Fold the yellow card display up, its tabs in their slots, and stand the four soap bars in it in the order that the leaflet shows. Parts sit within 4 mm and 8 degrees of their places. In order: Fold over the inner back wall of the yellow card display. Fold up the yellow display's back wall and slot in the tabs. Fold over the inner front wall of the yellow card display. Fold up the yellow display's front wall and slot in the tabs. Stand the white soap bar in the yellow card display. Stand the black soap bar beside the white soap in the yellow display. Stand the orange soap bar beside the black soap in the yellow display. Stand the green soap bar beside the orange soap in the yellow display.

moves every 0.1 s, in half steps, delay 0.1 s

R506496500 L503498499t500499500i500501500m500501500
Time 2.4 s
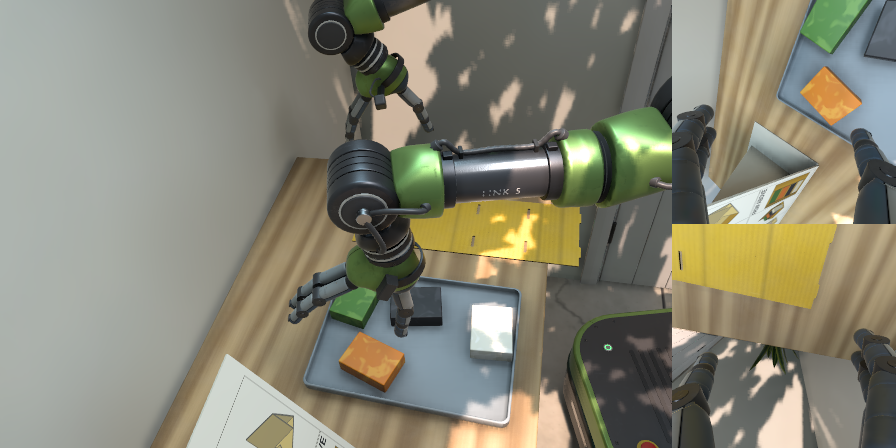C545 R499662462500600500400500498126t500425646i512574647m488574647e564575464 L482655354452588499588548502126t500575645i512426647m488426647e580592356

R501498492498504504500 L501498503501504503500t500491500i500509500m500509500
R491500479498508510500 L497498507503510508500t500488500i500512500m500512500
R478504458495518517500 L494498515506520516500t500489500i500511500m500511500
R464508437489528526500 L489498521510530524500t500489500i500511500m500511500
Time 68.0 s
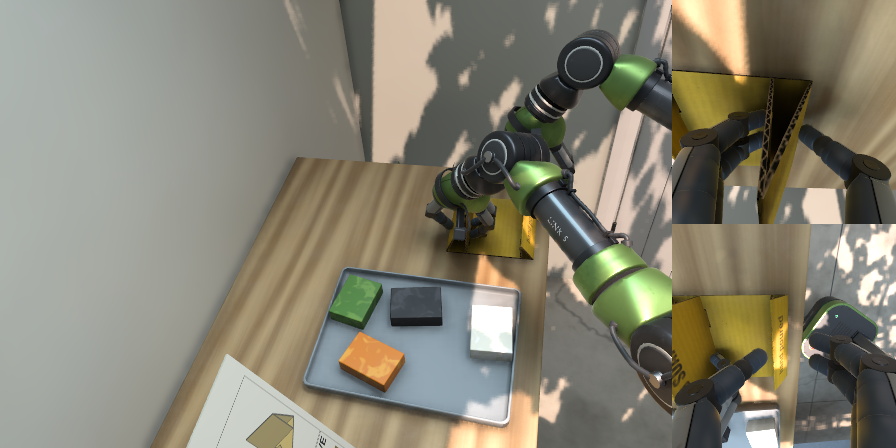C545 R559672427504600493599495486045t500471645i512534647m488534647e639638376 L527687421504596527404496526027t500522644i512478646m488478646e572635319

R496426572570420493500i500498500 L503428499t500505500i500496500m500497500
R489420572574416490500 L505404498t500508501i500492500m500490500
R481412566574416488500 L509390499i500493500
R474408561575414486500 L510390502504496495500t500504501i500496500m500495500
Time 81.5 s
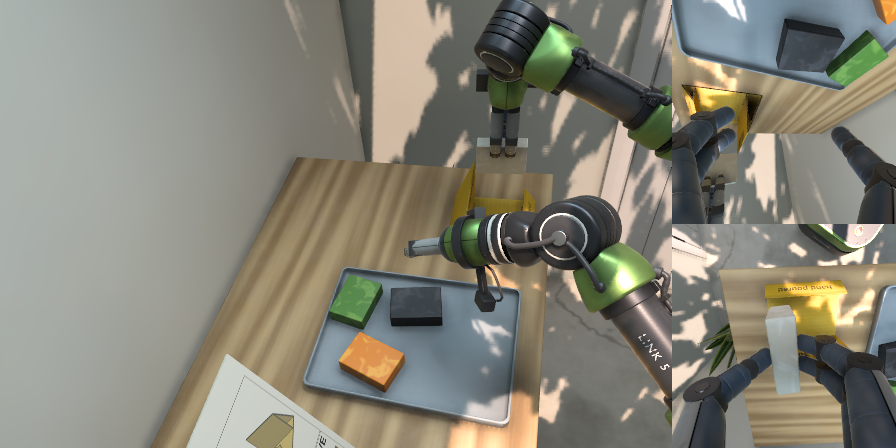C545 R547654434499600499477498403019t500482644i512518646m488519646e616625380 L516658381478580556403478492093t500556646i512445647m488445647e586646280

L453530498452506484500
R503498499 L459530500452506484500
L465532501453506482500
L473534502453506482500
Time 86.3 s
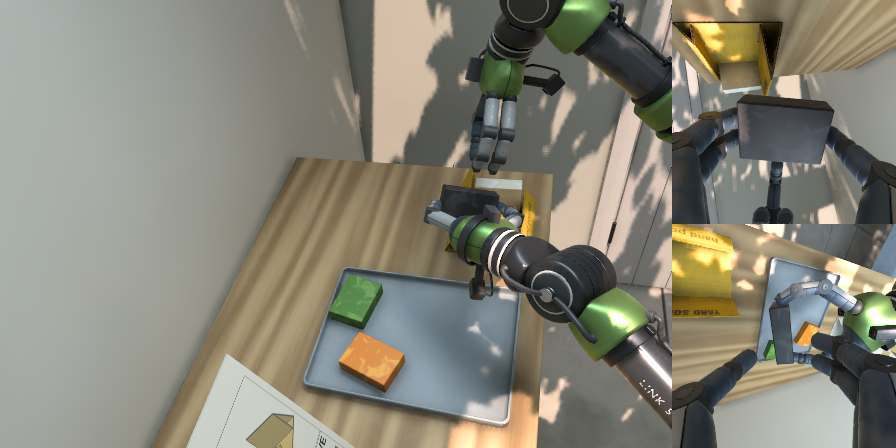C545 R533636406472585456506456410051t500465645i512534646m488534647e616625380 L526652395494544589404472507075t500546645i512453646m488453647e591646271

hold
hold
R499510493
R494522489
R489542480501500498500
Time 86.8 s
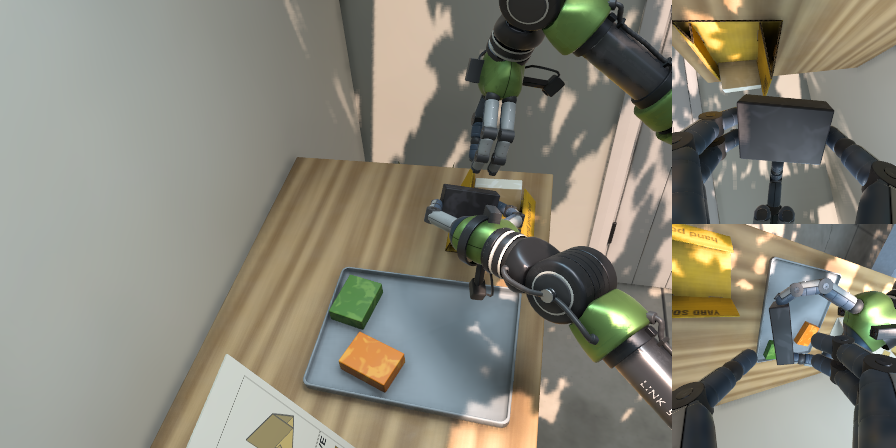C545 R532638405472585456506456410051t500465645i512534646m488534647e616625380 L526652395494544590404472507075t500546645i512453646m488453647e592646271

R485552474
R485552474
R488542478
R493526486
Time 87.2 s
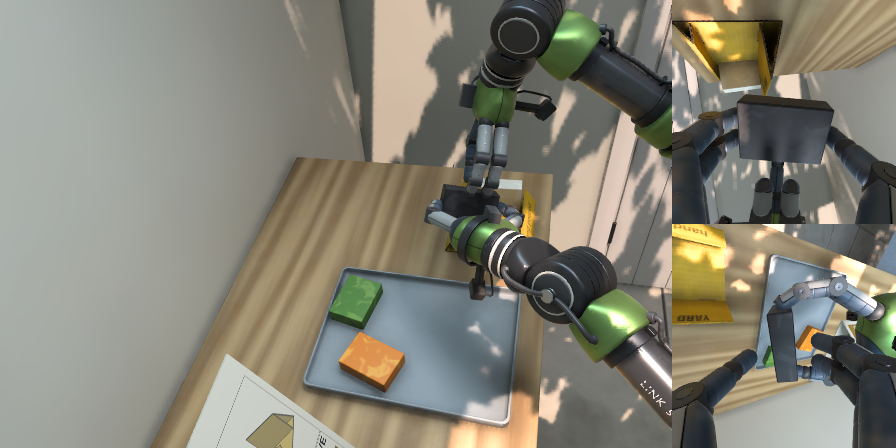C545 R530645402472586456506456410051t500465645i512534646m488534647e617626377 L526652395494544590404472507075t500546645i512453646m488453647e592646271

hold
hold
Rt500504500i500496500m500496500
Rt500511500i500488500m500488500
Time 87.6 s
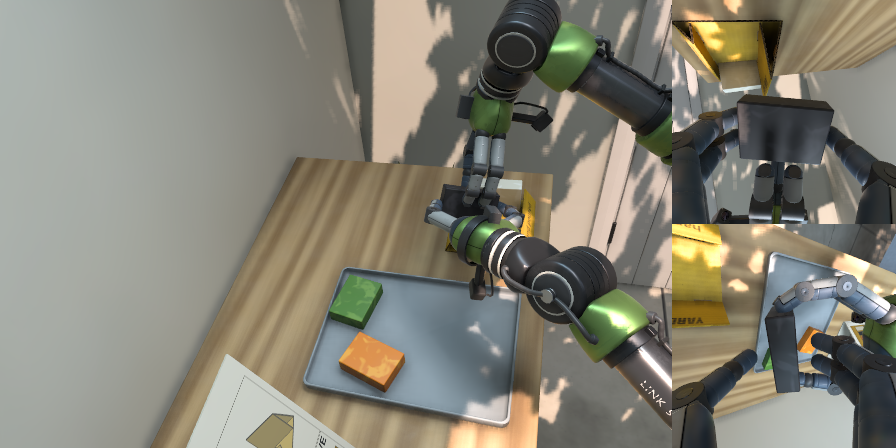C545 R529647401472586457506456410051t500466645i512533646m488533647e617627376 L526652395494544590404472507075t500546645i512453646m488453647e592646271

Rt500511500m500488500
Rt500511500i500488500m500488500
Rt500511500i500488500m500488500
Rt500501500i500499500m500498500
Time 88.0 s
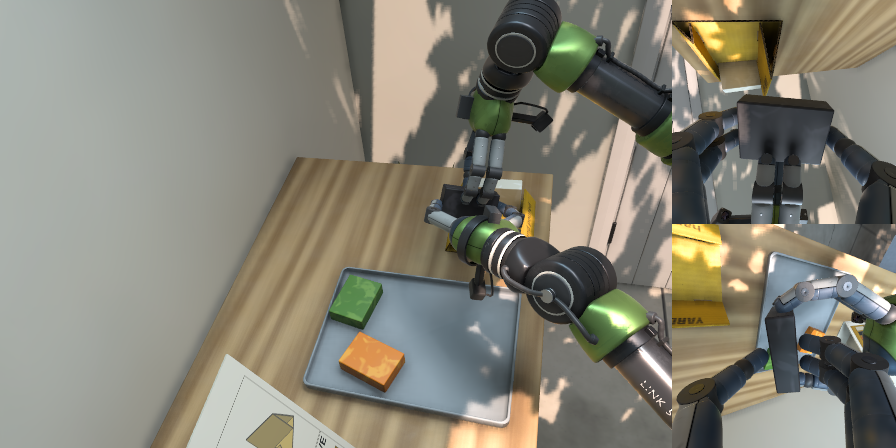C545 R529647401472586457506456410026t500478645i512521646m488521647e617627376 L526652395494544590404472507075t500546645i512453646m488453647e592646271

Rt500505498i500496498m500495498
Rt500512495i500491496m500490496 L503498499
Rt500518492i500486495m500486494
Rt500516494m500486495
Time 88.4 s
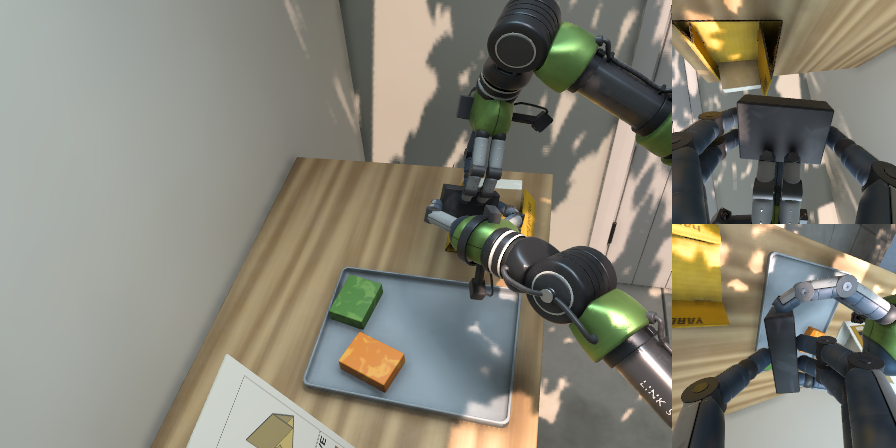C545 R529648401472586457506456410020t500481644i512518646m488519646e617627376 L526652395494544590404472507075t500546645i512453646m488453647e592646271

Rt500516494m500485495 Lt500484499i500514499m500514499
R503498499i500487496 Lt500495500i500505500m500505500
Lt500501500i500499500m500499500
Lt500502500i500498500m500498500
Lt500503500i500497500m500497500
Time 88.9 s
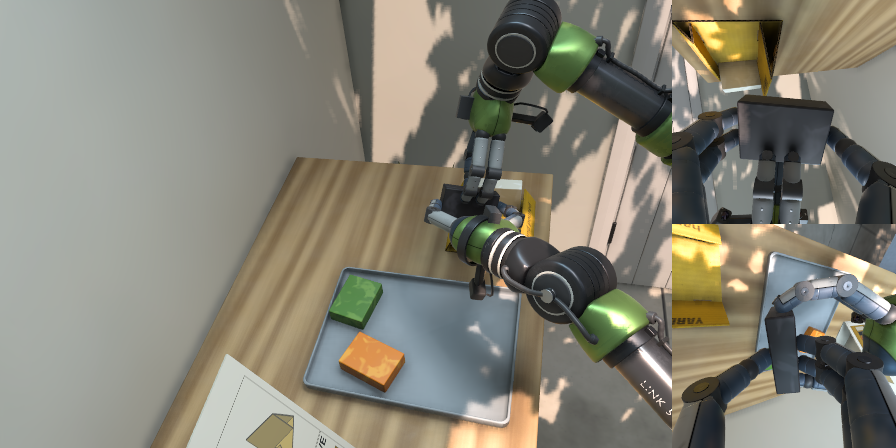C545 R529648401472586457506456410020t500482644i512518646m488518646e617627376 L526652395494544590404472507078t500547645i512452646m488452647e592646271

Lt500504500i500496500m500496500
R501498498 Lt500512500i500489500m500489500
Li500491500m500491500
hold
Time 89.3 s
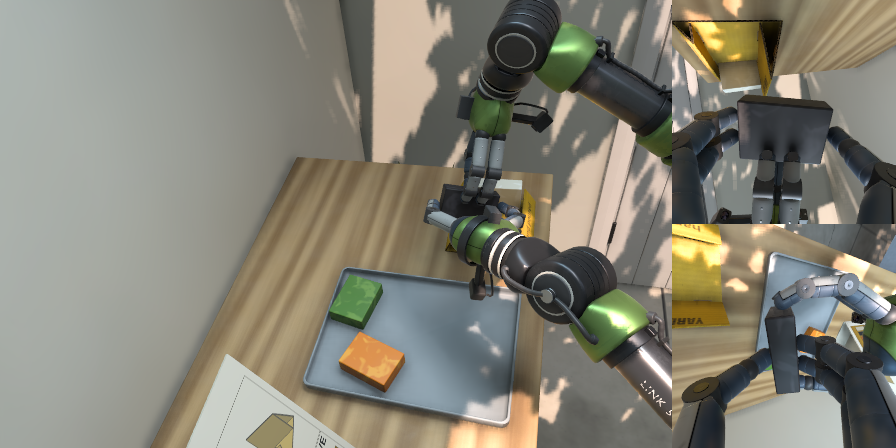C545 R529648401472586457506456410019t500482644i512518646m488518646e617627376 L526652395494544590404472507088t500552645i512447647m488447647e592646271

R503498499 Lt500503500
hold
L502498494
R503500503503502499500 L503494488
R504502510511504494500 L503486471
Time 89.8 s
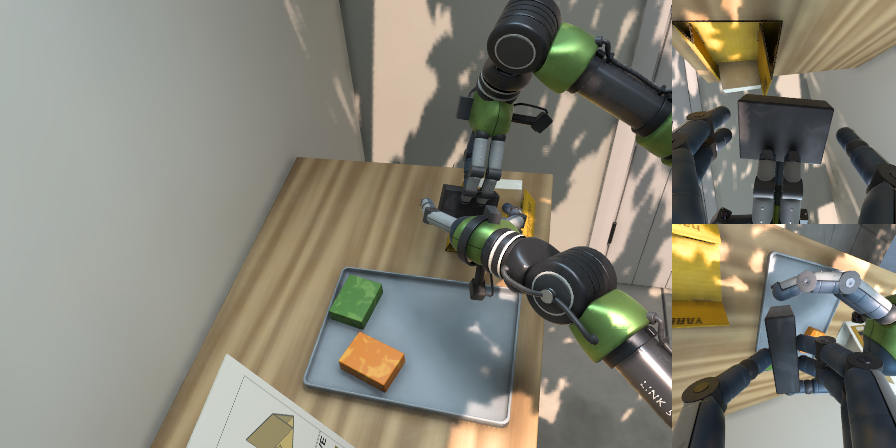C545 R529648401472586457506456410019t500482644i512518646m488518646e617627376 L526652395494544590404472507102t500560645i512441647m488441647e592646271

R509504521520508489500 L498480454497500501500t500496500i500504500m500504500
R515506532529512484500 L474484437489502500500t500494501i500504501
R522508542536514482500 L450492429478504500500t500496500i500503500m500503500
R527506548539514480500 L425504425467506501500t500493501i500505501m500504501
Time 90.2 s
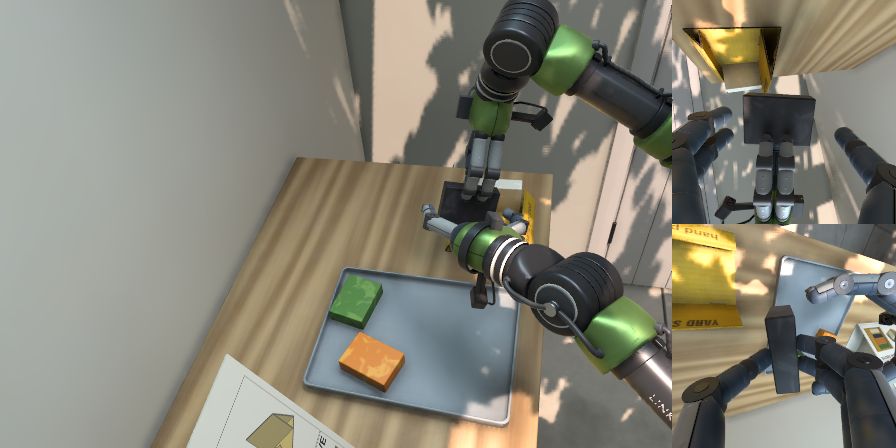C545 R530649404475590465500464407019t500482644i512518646m488518646e616627375 L525650389494546589404472508097t500558645i512444647m488444647e594645268

R534506553542516478500 L412514426460508503500t500500499i500501500m500501500
R538506555542516477500 L407520428454510502500t500501500
R541508552542516477500 L409522433452510501500
R541508548542516478500 L413522438451510503500m500499500
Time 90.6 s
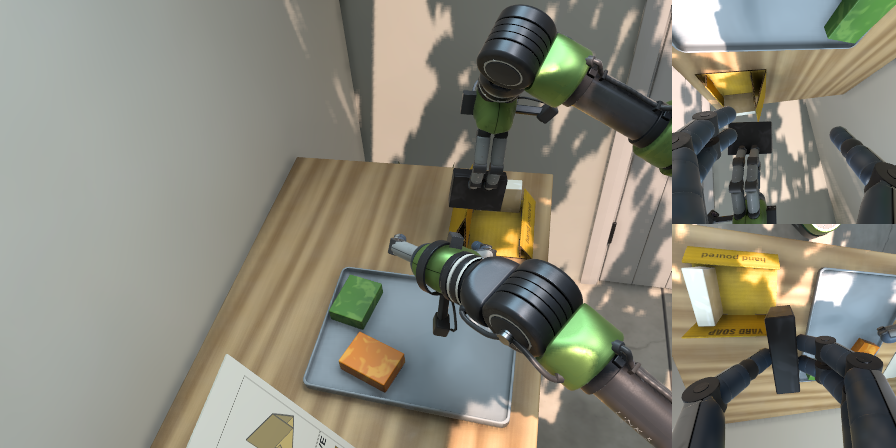C545 R535650413485598488489486402019t500482644i512518646m488518646e615627373 L512653377497563578405474517091t500555645i512446647m488446647e592646274

R537510541542516478500 L421526441451508503500
R532514533540516478500 L429528446451508503500
R525516523540514478500 L437530454449508502500
R516514513531512483500 L445532462449508502500
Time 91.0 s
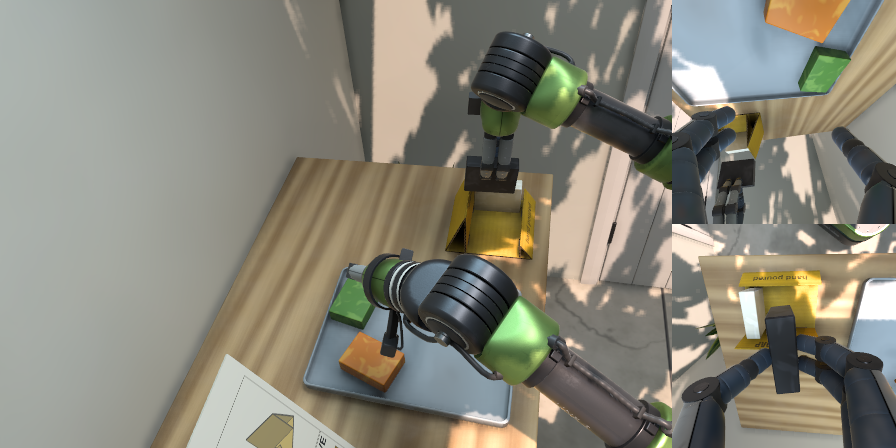C545 R541653421499599514479514403019t500482644i512518646m488518646e616628370 L497659366500583556407480529093t500556646i512446647m488445647e579645284

R510510506522508488500 L451534466450508501500
L460534472452508501500
R504500500508502497500 L468536478452508501500
R504498500 L476536485451508503500
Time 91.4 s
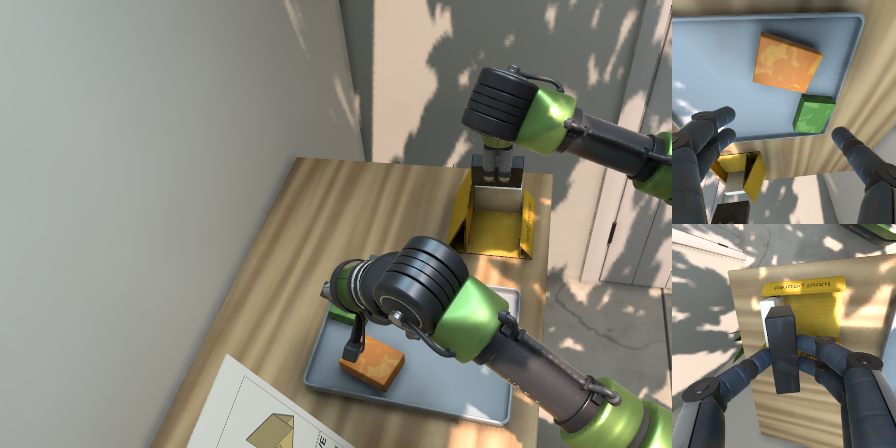C545 R543655423507596526476527407019t500482644i512518646m488518646e615628368 L488665360501595531408489538093t500556646i512446647m488445647e570643290

L482536490453508504500
R503498499500500500500 L491530496460506503500
Rt500515495i500486495m500485494 L496524498469504502500
hold
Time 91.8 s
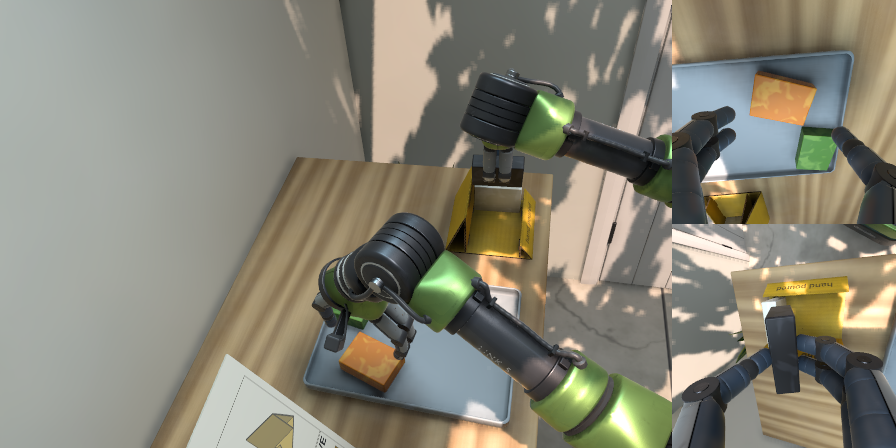C545 R543655423507596527476528407019t500482644i512518646m488518646e615628368 L485670358501600509410497544093t500556646i512446647m488445647e566642295

L501506498491502501500
L503500499
hold
hold
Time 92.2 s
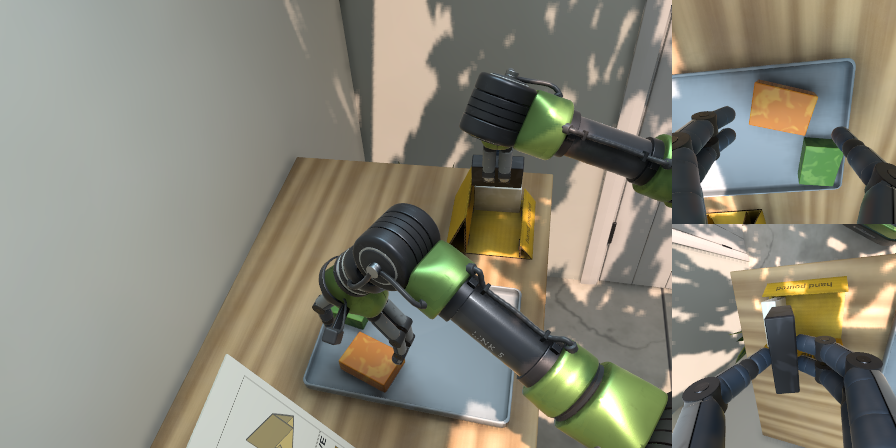C545 R543655423507596527476528407020t500481644i512518646m488518646e615628368 L485672358500600500411500545093t500556646i512446647m488445647e564641296

R504512502499500502500 L504514500499498502500
R506528502 L505530498
R508550501497500503500 L508552497497496501500
R508566501495500502500 L506564496
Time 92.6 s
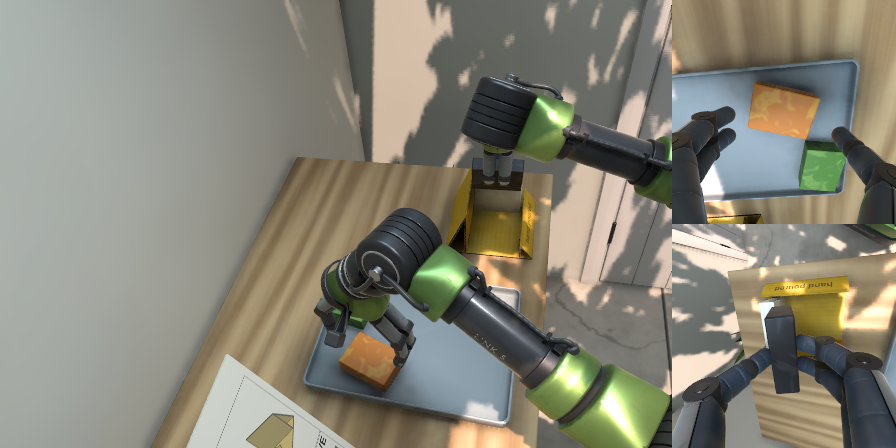C545 R543657423507596527476528407020t500481644i512518646m488518646e616628368 L485675358500600500410500544093t500556646i512446647m488445647e565641296

R506574500496502505500 L505562498
R504574500497502503500 L503552499t500496500i500503500m500504500
R503568499 L503534499t500488500i500511500m500511500
R503558499 L503520499m500511500
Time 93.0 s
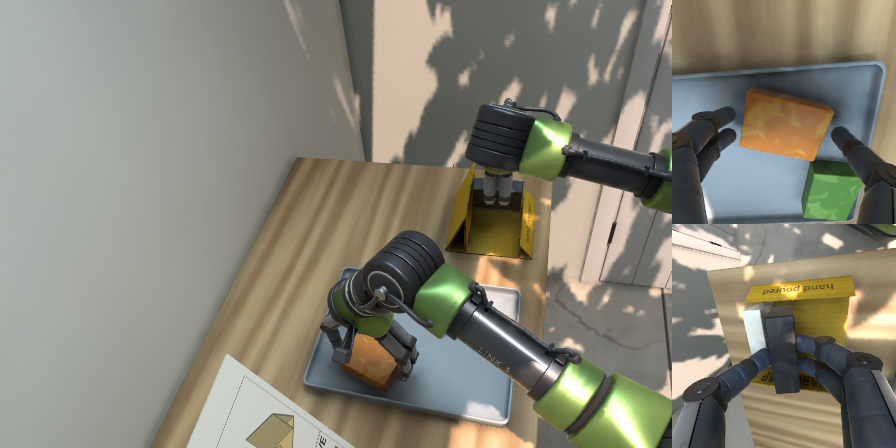C545 R543669423506597524475525407020t500481644i512518646m488518646e618630368 L485685357500600499410500543090t500554646i512447647m488447647e567642295

R503546499 Lt500488500i500511500m500511500
R503536499 L503502499t500497500i500500499m500503500
R503526499 L503498499t500489500i500505500m500509500
R503518499t500512496i500490496m500489496 L503492499t500481498i500511499m500515499
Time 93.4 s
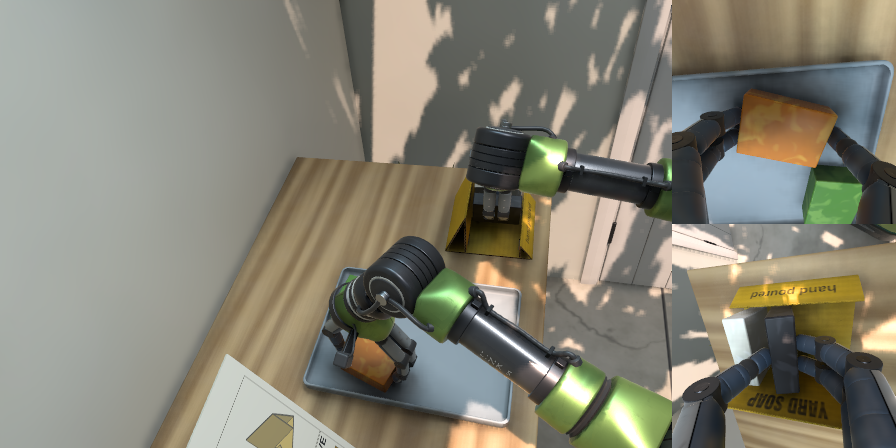C545 R543678423505597524475525407019t500481644i512518646m488518646e619630368 L485687357500600499410500543078t500548645i512454647m488451647e567642295

Rt500504499i500497499m500496499 L503474499t500479497i500514499m500517499
Rt500499500i500501500m500501500 L502454501503498499500t500478497i500516499m500520499
R504504502t500498500i500503500m500503500 L505440504510496498500i500517499
R504498502t500498500i500504500m500504500 L507434505519492497500
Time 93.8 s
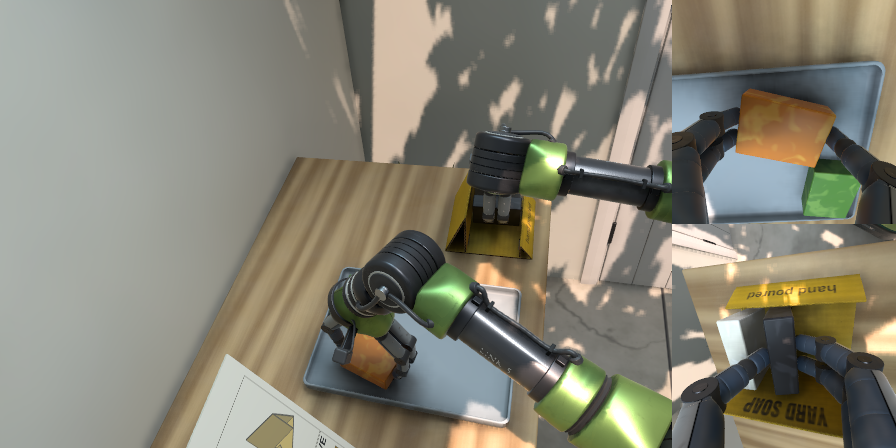C545 R543679423505597524475525407022t500479645i512519646m488519646e619630368 L485682357500600500410500543076t500546645i512454647m488451647e567642295

R505484504497500501500 L513438505528488495500
R505474504495500502500 L518444508537486494500
R506462507490500504500 L523452512542484494500
R507452509485500505500 L526456520544482493500
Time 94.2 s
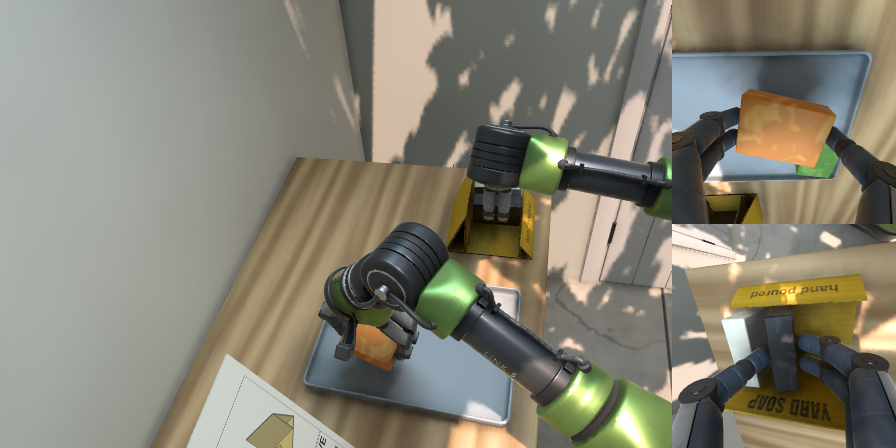C545 R543677424505597523475523406027t500478645i512522646m488522646e619630368 L487673359502599516407496536076t500546645i512454647m488451647e568642293

R504434510486500503500 L534460527543482490500
R501418507488498502500t500495500i500505500m500505500 L539460532543482490500
R495412496486494503500t500488501i500512501m500512501 L545462536542484492500
R487416486480490502500 L550462541544484493500
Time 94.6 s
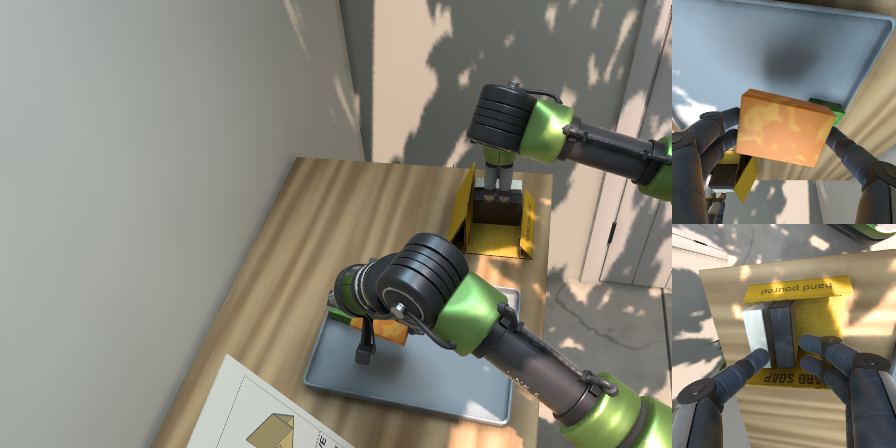C545 R544666425503599515475516404032t500475645i512524646m488524646e618629370 L492667364504592540403494525076t500546645i512454647m488451647e572644289

R477424473471486503500t500492500m500508500 L559464546544484493500
R468432467464482502500t500496500 L563466550544482493500
R464438461460480503500 L569468557545482491500
R462440460457478504500 L573468563545482491500
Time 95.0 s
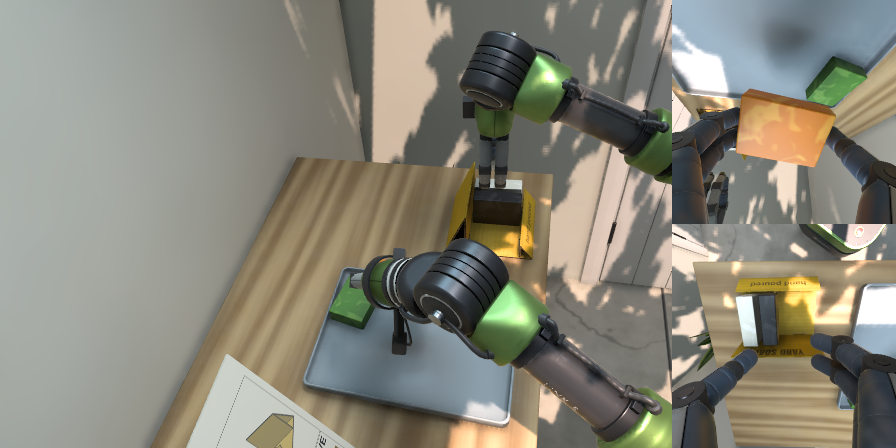C545 R539654420501600499482500402051t500465645i512533647m488534647e614625373 L501661372503579561401493514076t500546645i512454647m488451647e580645284

R462440460457478504500 L580470568544482493500
R462438460457478504500 L586470573544484493500
R461438458457480504500 L591472577544484493500
R463440459459480504500 L592474580542484492500
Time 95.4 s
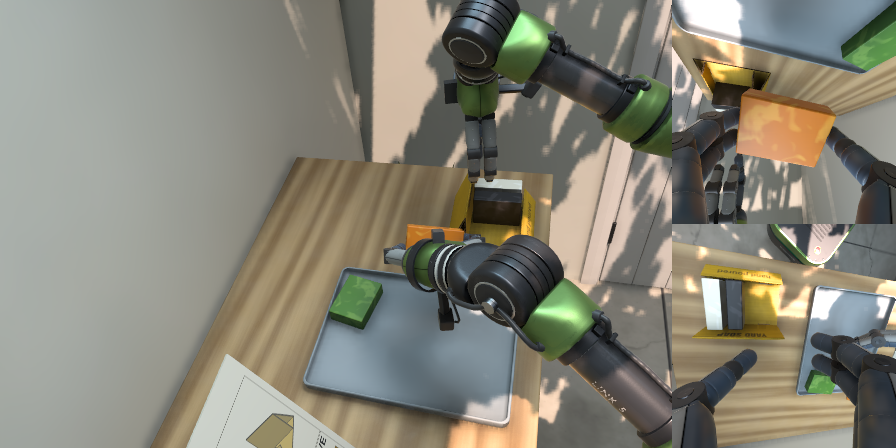C545 R533645413500597476495476403052t500465645i512534647m488534647e607618378 L514656384499562579400495502076t500546645i512454647m488451647e587646278

R469450465464484504500 L578480567535488493500
R479462474472486504500 L559484551526492496500
R487476484 L535490530
L518494514507498499500
